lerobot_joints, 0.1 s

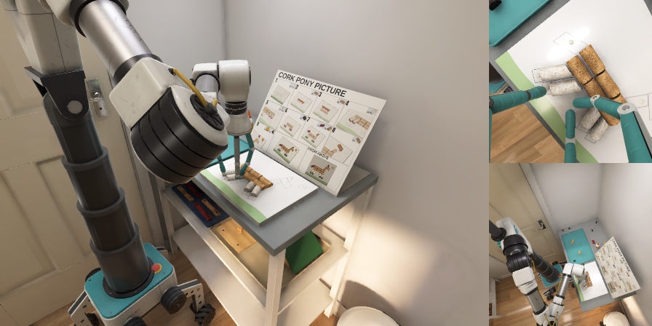R joints -14 58 -22 135 42 -90 121, 303 -323 50, 0 0 -100, 28 -96 0, 33, tips 0 -47 200, 9 5 200, -10 5 200. Torso joints 545. Base. Camera -180 -805 532, 61 57 -55, 68 -73 0
{"j1.pos": -14.0, "j2.pos": 57.7, "j3.pos": -21.7, "j4.pos": 135.3, "j5.pos": 41.9, "j6.pos": -89.9, "j7.pos": 121.4, "grip.pos": 19, "thumb_x.pos": 0.0, "thumb_y.pos": -47.1, "thumb_z.pos": 199.8, "index_x.pos": 9.4, "index_y.pos": 5.4, "index_z.pos": 199.6, "middle_x.pos": -9.5, "middle_y.pos": 5.4, "middle_z.pos": 199.7, "t1.pos": 544.6, "forward.pos": 0.0, "left.pos": 0.0, "turn_left.pos": 0.0}

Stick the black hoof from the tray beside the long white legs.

{"j1.pos": -11.0, "j2.pos": 56.8, "j3.pos": -24.9, "j4.pos": 136.3, "j5.pos": 41.4, "j6.pos": -91.8, "j7.pos": 119.2, "grip.pos": 19, "thumb_x.pos": 0.0, "thumb_y.pos": -47.0, "thumb_z.pos": 199.8, "index_x.pos": 9.5, "index_y.pos": 5.6, "index_z.pos": 199.6, "middle_x.pos": -9.8, "middle_y.pos": 5.6, "middle_z.pos": 199.8, "t1.pos": 544.6, "forward.pos": 0.0, "left.pos": 0.0, "turn_left.pos": 0.0}
